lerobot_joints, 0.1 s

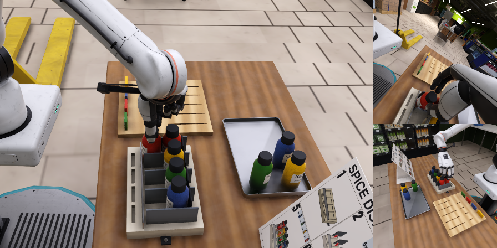R joints 27 16 105 5 95 -156, 494 -92 986, -1 1 -100, 3 100 1, 41, tips 22 35 177, 33 97 178, 9 97 177, -14 57 94, -30 56 84. Torso joints 505. Base. Camera 534 -839 1644, 5 76 -65, 100 -1 6
{"j1.pos": 26.6, "j2.pos": 16.2, "j3.pos": 104.8, "j4.pos": 4.9, "j5.pos": 95.3, "j6.pos": -156.0, "grip.pos": 30, "thumb_x.pos": 21.8, "thumb_y.pos": 35.1, "thumb_z.pos": 176.6, "index_x.pos": 33.5, "index_y.pos": 97.2, "index_z.pos": 178.1, "middle_x.pos": 9.1, "middle_y.pos": 97.0, "middle_z.pos": 177.4, "ring_x.pos": -13.8, "ring_y.pos": 56.7, "ring_z.pos": 93.9, "little_x.pos": -30.5, "little_y.pos": 55.9, "little_z.pos": 84.4, "t1.pos": 505.0, "forward.pos": 0.0, "left.pos": 0.0, "turn_left.pos": 0.0}

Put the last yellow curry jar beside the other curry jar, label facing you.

{"j1.pos": 26.8, "j2.pos": 14.7, "j3.pos": 104.0, "j4.pos": 4.3, "j5.pos": 97.2, "j6.pos": -154.6, "grip.pos": 30, "thumb_x.pos": 21.9, "thumb_y.pos": 35.0, "thumb_z.pos": 176.6, "index_x.pos": 33.4, "index_y.pos": 97.3, "index_z.pos": 178.1, "middle_x.pos": 9.1, "middle_y.pos": 97.1, "middle_z.pos": 177.3, "ring_x.pos": -13.8, "ring_y.pos": 56.6, "ring_z.pos": 93.9, "little_x.pos": -30.3, "little_y.pos": 55.9, "little_z.pos": 84.6, "t1.pos": 505.0, "forward.pos": 0.0, "left.pos": 0.0, "turn_left.pos": 0.0}
